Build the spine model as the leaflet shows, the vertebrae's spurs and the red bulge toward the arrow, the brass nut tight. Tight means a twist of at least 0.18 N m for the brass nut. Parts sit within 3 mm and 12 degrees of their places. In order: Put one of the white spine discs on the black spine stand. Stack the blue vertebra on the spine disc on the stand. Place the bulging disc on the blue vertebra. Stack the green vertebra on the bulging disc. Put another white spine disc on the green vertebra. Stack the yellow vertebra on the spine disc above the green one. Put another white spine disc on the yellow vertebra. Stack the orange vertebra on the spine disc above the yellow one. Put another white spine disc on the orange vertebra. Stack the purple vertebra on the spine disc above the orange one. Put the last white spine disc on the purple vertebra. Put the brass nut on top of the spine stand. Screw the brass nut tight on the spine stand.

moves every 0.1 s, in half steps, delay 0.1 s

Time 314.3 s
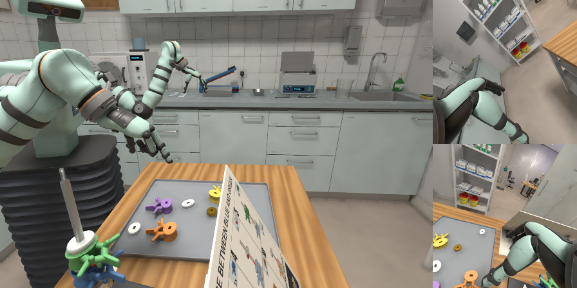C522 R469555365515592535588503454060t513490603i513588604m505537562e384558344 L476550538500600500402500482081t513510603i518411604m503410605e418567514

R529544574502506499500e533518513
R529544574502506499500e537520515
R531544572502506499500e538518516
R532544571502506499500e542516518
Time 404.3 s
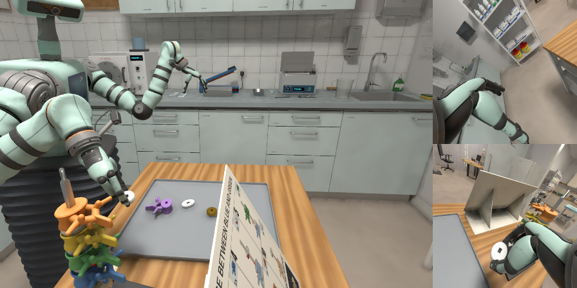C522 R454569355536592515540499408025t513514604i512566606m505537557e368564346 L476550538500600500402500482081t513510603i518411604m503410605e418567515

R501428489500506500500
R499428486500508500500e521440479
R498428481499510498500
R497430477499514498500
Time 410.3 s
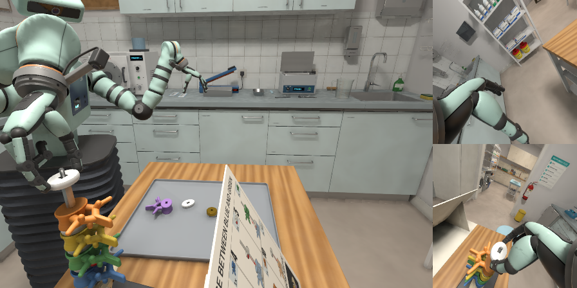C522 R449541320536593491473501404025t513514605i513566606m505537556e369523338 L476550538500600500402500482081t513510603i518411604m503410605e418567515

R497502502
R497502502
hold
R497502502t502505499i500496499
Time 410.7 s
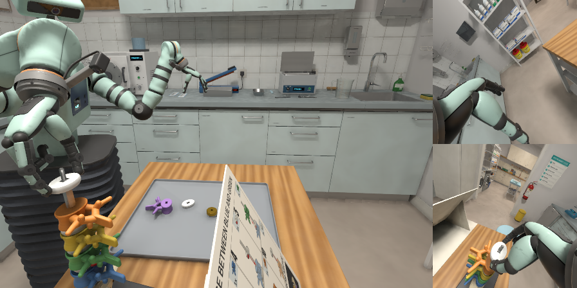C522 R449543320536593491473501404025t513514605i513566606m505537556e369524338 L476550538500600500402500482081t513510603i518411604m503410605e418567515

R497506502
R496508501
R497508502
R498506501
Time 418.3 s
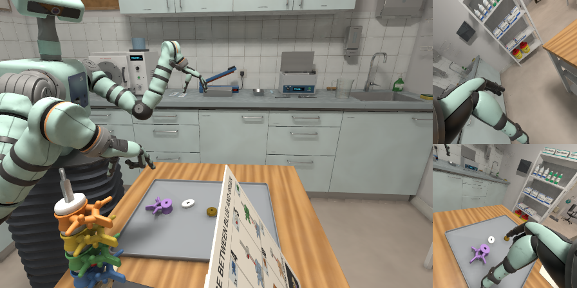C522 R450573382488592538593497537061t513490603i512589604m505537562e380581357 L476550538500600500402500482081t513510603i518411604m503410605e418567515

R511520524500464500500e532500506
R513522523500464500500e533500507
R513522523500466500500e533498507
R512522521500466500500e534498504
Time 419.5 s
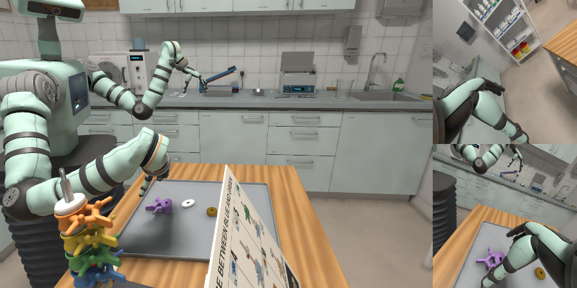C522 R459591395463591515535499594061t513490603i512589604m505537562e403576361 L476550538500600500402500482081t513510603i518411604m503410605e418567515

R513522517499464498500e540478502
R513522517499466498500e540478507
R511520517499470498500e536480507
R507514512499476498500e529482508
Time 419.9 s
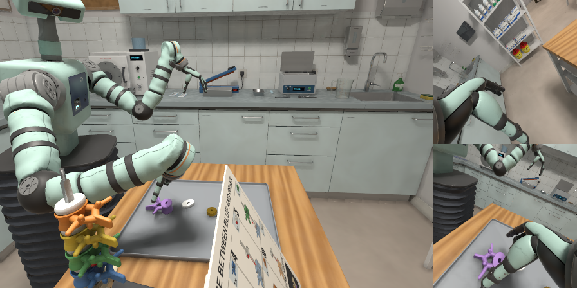C522 R462597398459591505509499600061t513490603i512589604m505537562e411571361 L476550538500600500402500482081t513510603i518411604m503410605e418567515

R503510510499482498500e522486506
R502506509499488498500e516490505
R501502504500494500500
hold
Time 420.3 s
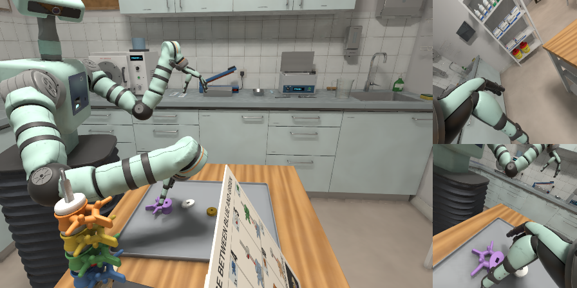C522 R463600400459591499497500600061t513490603i512589604m505537562e414569362 L476550538500600500402500482081t513510603i518411604m503410605e418567515

hold
hold
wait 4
Ri501500500m500500504
Ri503500500m499504519
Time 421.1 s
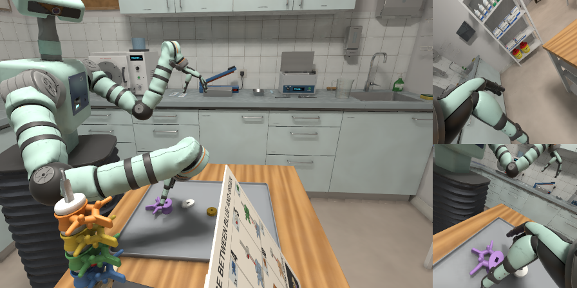C522 R464600400459591499497499600061t513490603i513589604m505537563e414569362 L476550538500600500402500482081t513510603i518411604m503410605e418567515

Ri504500500m498523536
Ri504500500m499544537
Rm499546523
Rm500530506
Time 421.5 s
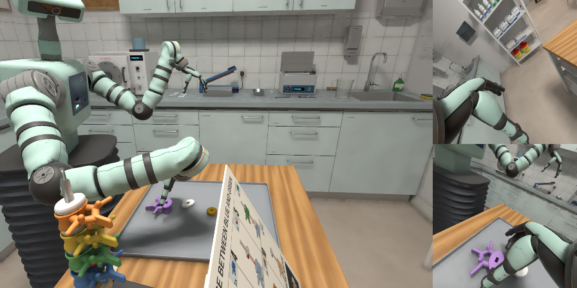C522 R464600400459591499497499600079t513490603i517589604m503574605e414569362 L476550538500600500402500482081t513510603i518411604m503410605e418567515

Rm500515500
hold
Rt500502501i500494502m500496500
R497500502t500508501i500490501m500488500
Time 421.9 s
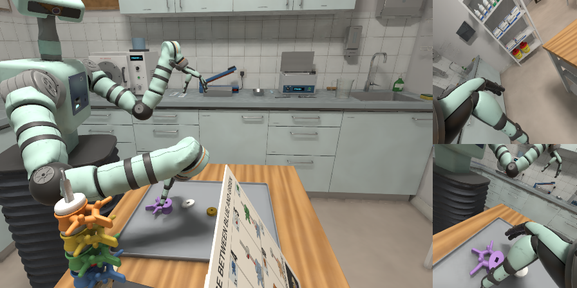C522 R464600400459591499497499600081t513490603i517587604m503587605e414569362 L476550538500600500402500482081t513510603i518411604m503410605e418567515

R497504502499498498500t500511501i500491501m500488500
R497508502t500511501i500495500m500495500
R498512501500498500500t500506501
R498516501500498500500t500499500i500496500m500499500
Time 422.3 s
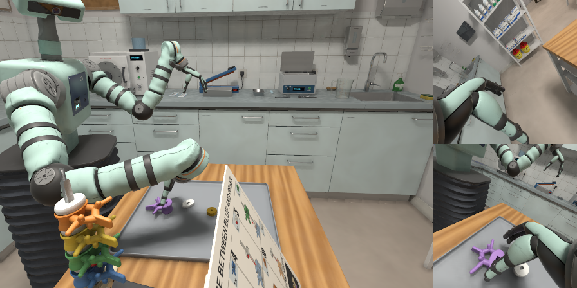C522 R464602400460591498495500600063t513502606i517579605m504577605e414570363 L476550538500600500402500482081t513510603i518411604m503410605e418567515

R497518502500496500500t500493498i500497500m500498500
R497518502t500499499
R498518501499496498500t500501499
R498518501t500503500
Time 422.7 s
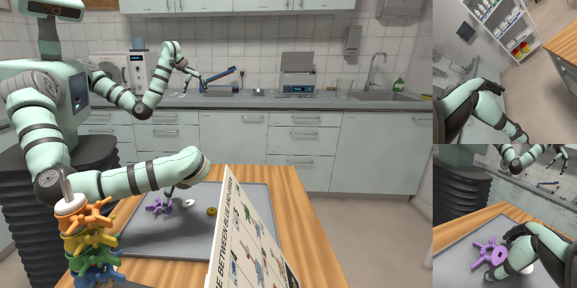C522 R464607400460592497493500600064t513499605i517576605m504575605e414572365 L476550538500600500402500482081t513510603i518411604m503410605e418567515

R500514503500498497500t500504500
R500508503t500503500i500497500m500499500
R497504502500498500500t500506501i500494501m500497500
Rt500499500i500499500m500499500
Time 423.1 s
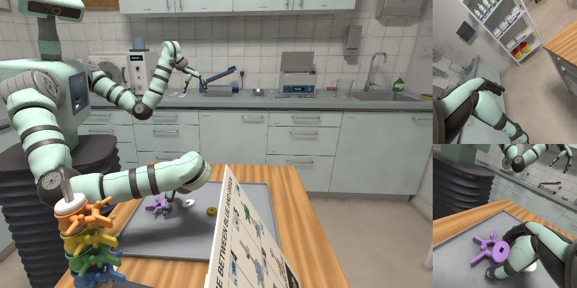C522 R464610400460592497491499600058t513503605i517573605m504574605e414574366 L476550538500600500402500482081t513510603i518411604m503410605e418567515

R498498501t500500499i500502500m500501500
Rt500499499
hold
Rt500503500i500497500m500497500
Rt500506500i500495500m500495500
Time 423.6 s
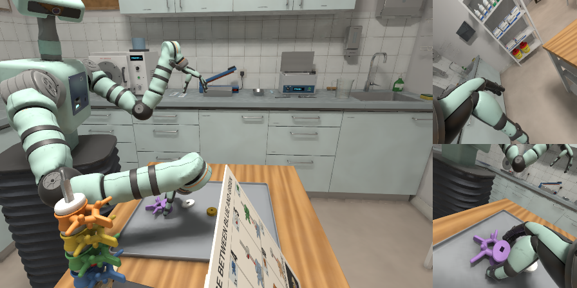C522 R464610400460592497491499600058t513504604i517574605m504574605e415574367 L476550538500600500402500482081t513510603i518411604m503410605e418567515

Rt500506500m500495500
Rt500505500i500495500m500495500
Rt500505500i500495500m500495500
Rt500505500i501495500m500495500
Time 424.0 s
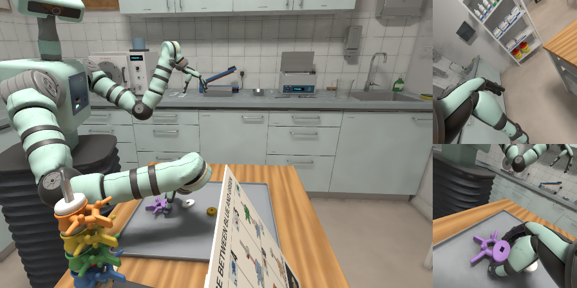C522 R464610400460592497491499600045t513510604i517568605m504568605e415574367 L476550538500600500402500482081t513510603i518411604m503410605e418567515

Ri501495500m500495500
Rt500504500i500495500m500495500
Rt500499500i499500500m500495500
Rt500505500i500498500m500499500
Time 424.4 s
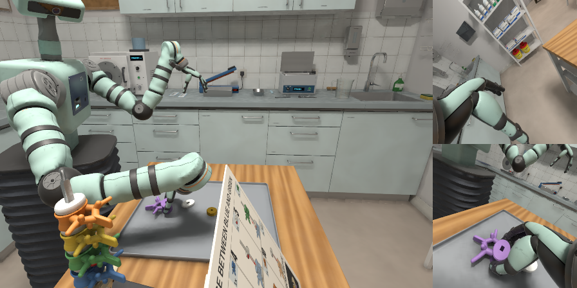C522 R464610400460592497491499600040t513512605i518564606m504563606e415574367 L476550538500600500402500482081t513510603i518411604m503410605e418567515

Rt500511499i500494499m500499499
Rt501516497i500491498m500497498
Rt501514498
Rt501514498i499490499m500494499
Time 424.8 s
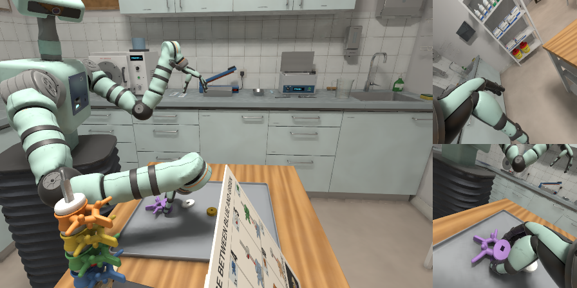C522 R464610400460592497491499600037t513514604i518564605m503564605e415574367 L476550538500600500402500482081t513510603i518411604m503410605e418567515

Rt500509499i500493499m500495500
hold
Rm500496499
Rt501511499
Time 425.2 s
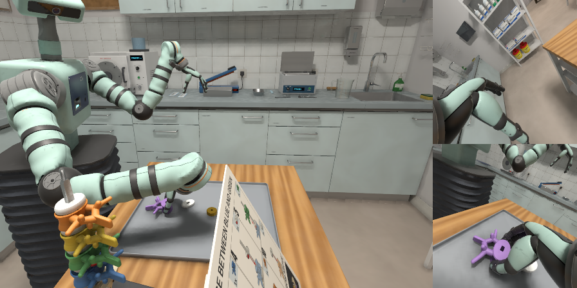C522 R464610400460592497491499600038t513513605i518563605m503563605e415574367 L476550538500600500402500482081t513510603i518411604m503410605e418567515

hold
R497494502
R496484501500502500500
R497472500500504500500
R497458500500506500500
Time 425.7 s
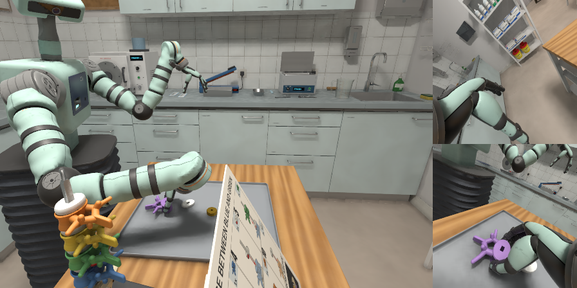C522 R464608400460592497492499600038t513513605i518563605m503563605e414572365 L476550538500600500402500482081t513510603i518411604m503410605e418567515

R494444499500510500500e497482482
R490436493500520500500
R487432487500530500500t501512498i499493499
R485436484502534499500t501514498i499492499m501496499
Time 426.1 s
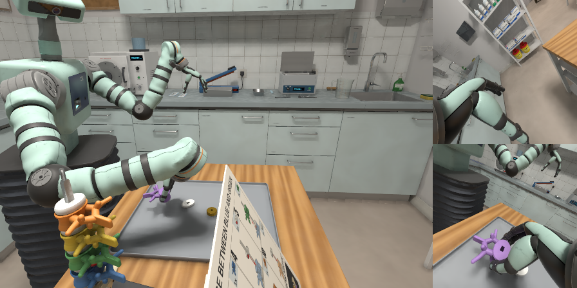C522 R463596399461592502504500600038t513513605i518563605m503563605e410567359 L476551538500600500402500482081t513510603i518411604m503410605e418567515

R484442482502534499500t501515497i499491498m501495499
R484448482501534502500
R485452484501536502500m500495499e463492478
R485454484502536499500
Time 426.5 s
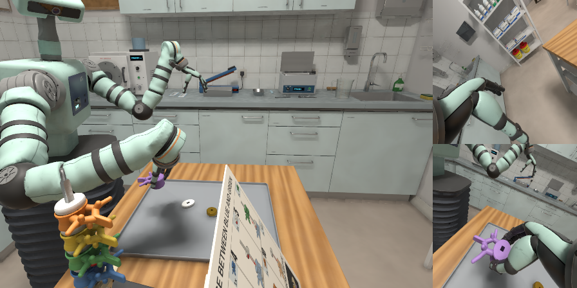C522 R460584395463592512530499595037t513514605i518563605m504563605e402564352 L476550538500600500402500482081t513510603i518411604m503410605e418567515

R482456483500534500500
R482456483500534500500
R482456483502534499500
R482458483500534500500
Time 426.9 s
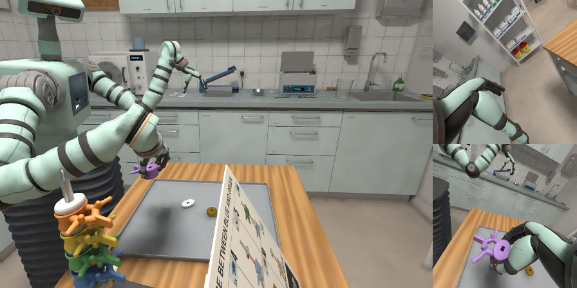C522 R457575391469592522555498583037t513514604i518563605m503563605e392562347 L476550538500600500402500482081t513510603i518411604m503410605e418567515

R482460483500534500500
R484462482500534500500e465496491
R485464481500534500500
R485464481500534500500
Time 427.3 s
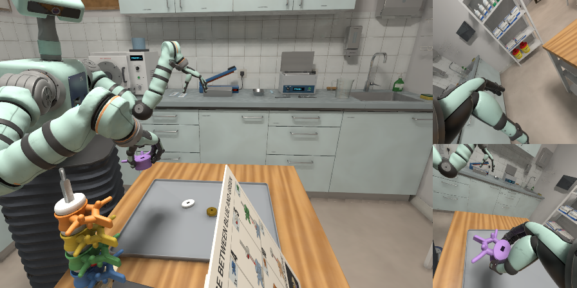C522 R454567387476592530575498566037t513514604i518563605m503563605e383560345 L476550538500600500402500482081t513510603i518411604m503410605e418567515

R484464479500536500500
R485464481500536500500
R487466480500534500500
R487468477500534500500
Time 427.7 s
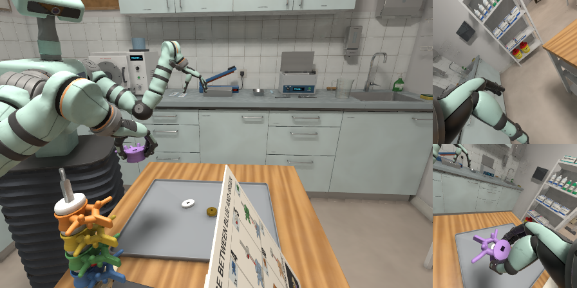C522 R452560382485593535590498543037t513514604i518563605m503563605e376557343 L476550538500600500402500482081t513510603i518411604m503410605e418567515

R489468476500534500500e478494497
R490468477500534500500
R492470476500534500500
R490470475500534500500t501510498i500493499m500496499
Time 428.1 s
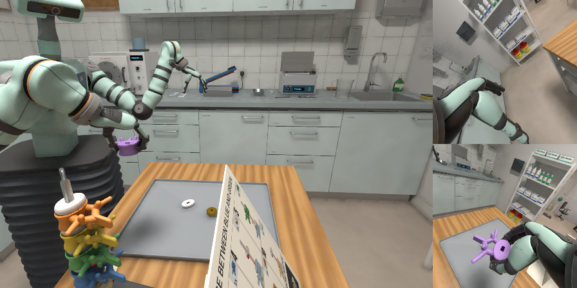C522 R450553377495592538598498517037t513514604i518563605m503563605e370555342 L476550538500600500402500482081t513510603i518411604m503410605e418567515

R490470475500536500500
R492470473500536500500
R492472473500534500500
R494474472500534500500
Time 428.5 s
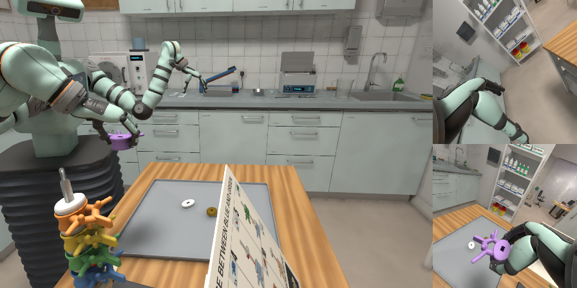C522 R449547370506592538599498490038t513513604i518563605m503563605e365550341 L476550538500600500402500482081t513510603i518411604m503410605e418567515

R494474472500534500500e490486497
R494476472500536500500
R494478469498536501500
R494476469498534501500
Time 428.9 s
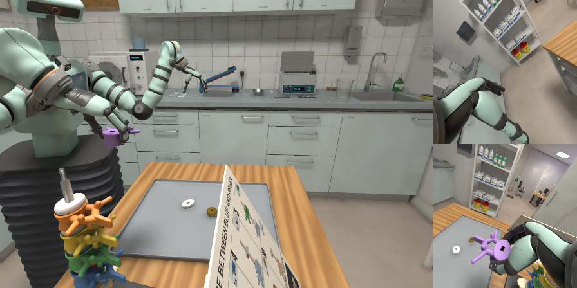C522 R449543363516592536593498464038t513513604i518563605m503563605e362546340 L476550538500600500402500482081t513510603i518411604m503410605e418567515

R497474470500534500500
R497476470500536500500
R497478470500536500500
R498478471500534500500
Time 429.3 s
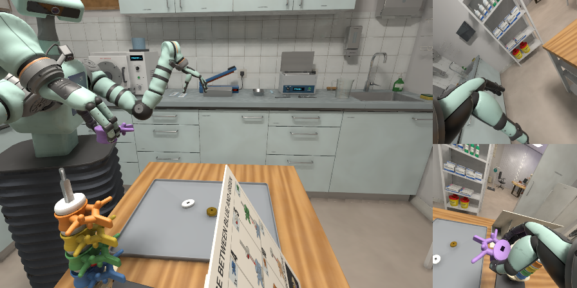C522 R449538355524592531580499440038t513513604i518563605m503563605e360539339 L476550538500600500402500482081t513510603i518411604m503410605e418567515

R498478468499534498500
R498478468499536498500
R498478468500536500500
R498480468500534500500t501512498i499493499
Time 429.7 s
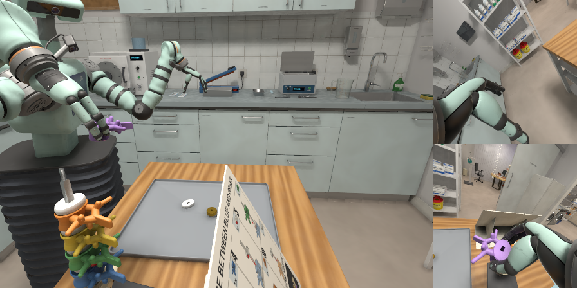C522 R449534348532592523561499421038t513513604i518563605m503563605e360532339 L476550538500600500402500482081t513510603i518411604m503410605e418567515

R497480467500534500500t501511499i499494499
R498480468500536500500e512474499
R500480470500536500500i499493499e519480498
R498480468499536498500t501513498i500492499e522484498
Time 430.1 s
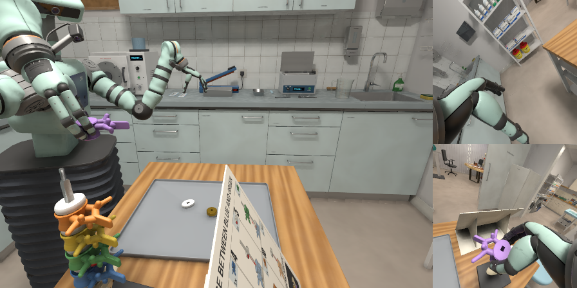C522 R450530340537592515538500407038t513513604i517563605m503563605e362526338 L476551538500600500402500482081t513510603i518411604m503410605e418567515

R498480468499536498500t501514498i500491499m501495499e520478500
R498482468500534500500t501515498e520480500
R498484468500534500500e523482500
R498484468499536498500t501513498e520472503
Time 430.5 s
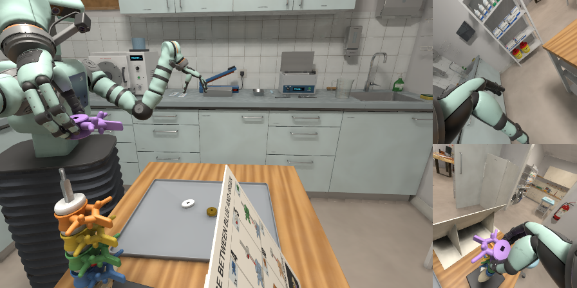C522 R450527332540592505512500401037t513514605i518563606m504563605e367522338 L476550538500600500402500482081t513510603i518411604m503410605e418567515

R497486470498536501500t501514497i499490498e515468503
R497488470500534500500e518472504
R498494468499534498500e520482503
R496508475499528498500e516498501
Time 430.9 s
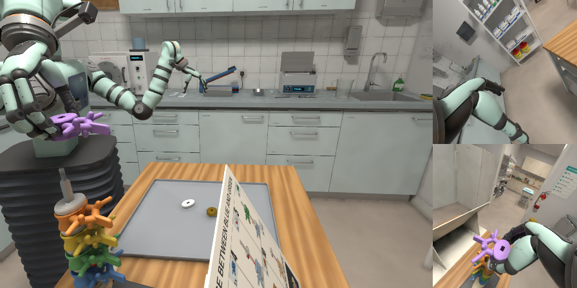C522 R450525324540592494485501401037t513514604i517563605m504563605e370516339 L476550538500600500402500482081t513510603i518411604m503410605e418567515

R494520482500518500500
R491524489498510501500t501513498i500492499
R492522496t500510499i500494499m500496499
R493512501500502500500
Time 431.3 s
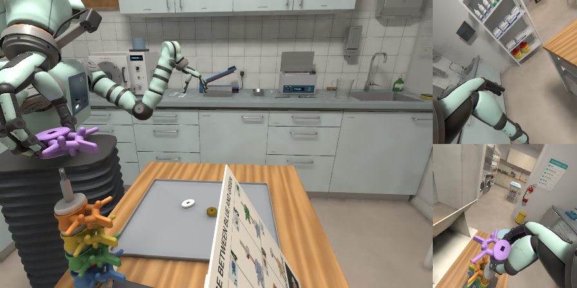C522 R449530320538592489473500404037t513514604i517563605m504563605e370518339 L476550538500600500402500482081t513510603i518411604m503410605e418567515

R497500502
hold
hold
hold
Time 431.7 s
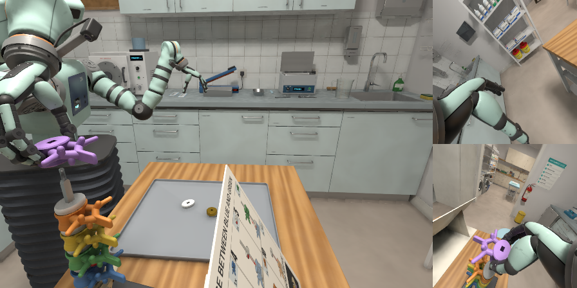C522 R449531320538592489472500404038t513513604i518563605m504563605e370518339 L476550538500600500402500482081t513510603i518411604m503410605e418567515

R497498502
R497500502
R498502504
R500504503
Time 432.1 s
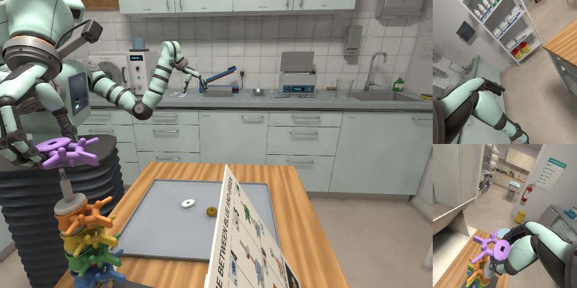C522 R449532320538592489472500404038t513513604i518563605m504563605e370518339 L476550538500600500402500482081t513510603i518411604m503410605e418567515

R500504503
R497504502
R497504502
R497504502
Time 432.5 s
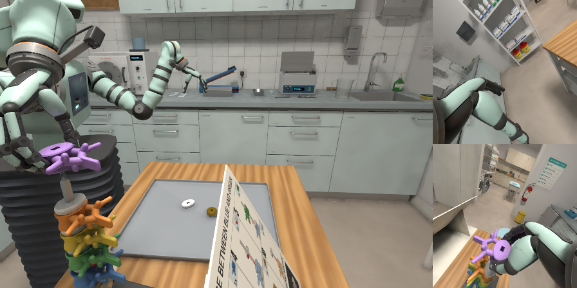C522 R450534320538592489472500404038t513513604i518563605m504563605e370518339 L476550538500600500402500482081t513510603i518411604m503410605e418567515

R497502502
R497500502
hold
R496498501
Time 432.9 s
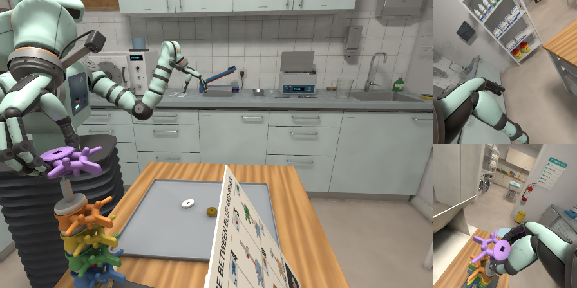C522 R450535320538592489472500404038t513513604i518563605m504563605e369519339 L476550538500600500402500482081t513510603i518411604m503410605e418567515

hold
R497498502
hold
R497498502
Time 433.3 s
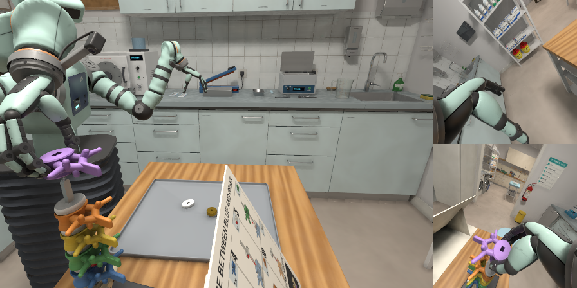C522 R450536320538592489472500404038t513513604i518563605m504563605e369519339 L476550538500600500402500482081t513510603i518411604m503410605e418567515

R497498502
R497498502
R497498502t502511498
R497500502
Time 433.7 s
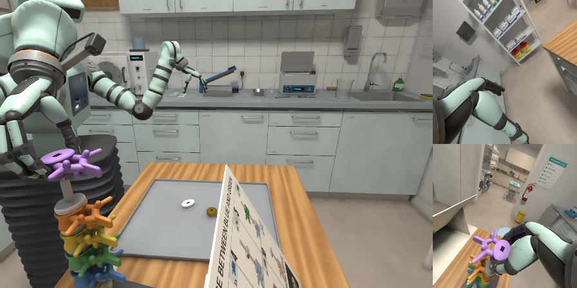C522 R450536320538592489472500404038t513513604i518563605m504563605e369519339 L476550538500600500402500482081t513510603i518411604m503410605e418567515

R497500502
R497500502
R497500502
R497500502
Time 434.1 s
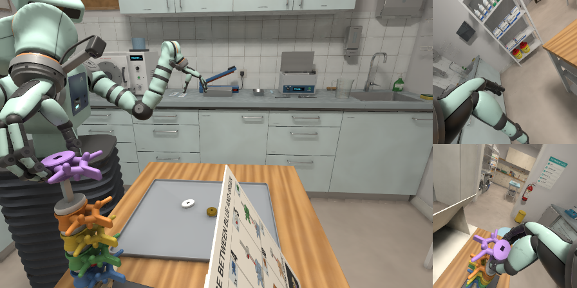C522 R450537320538592489472500404038t514513604i518564605m504563605e369519339 L476550538500600500402500482081t513510603i518411604m503410605e418567515

hold
Rt500511499
hold
hold
